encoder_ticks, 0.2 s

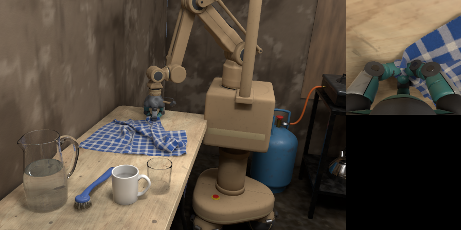R joints -37 49 166 0 89 -11, 397 279 18, 1 1 -100, 67 74 2, 7, tips 0 -15 115, 13 7 113, -11 6 113. Torso joints 64. Camera -14 1713 592, 20 -91 -35, -97 -23 4
1626,2602,3931,2052,3062,1925,7,0,-15,115,13,7,113,-11,6,113,64

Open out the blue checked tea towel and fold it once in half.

1626,2596,3929,2052,3061,1925,0,0,-7,109,1,1,104,0,0,104,64
